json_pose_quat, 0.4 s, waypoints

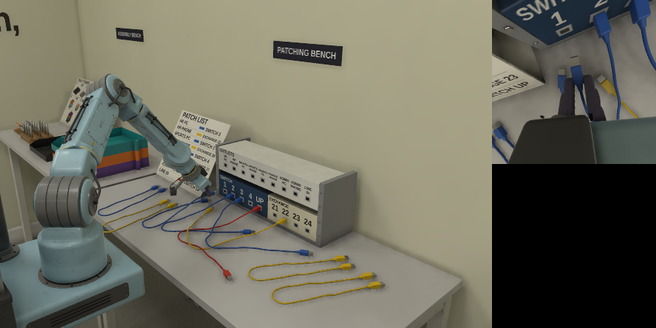R 639 257 805, 55 -10 -83, -17 -99 1, 14. Base. Camera -250 -969 1446, 62 71 -33, 75 -66 0
{"arm": {"position": [0.639, 0.257, 0.805], "rotation": [0.027, 0.953, -0.080, 0.290], "gripper": 0.014}, "base": [0.000, 0.000, 0.000]}

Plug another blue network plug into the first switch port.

{"arm": {"position": [0.664, 0.255, 0.801], "rotation": [0.002, 0.956, -0.005, 0.293], "gripper": 0.008}}
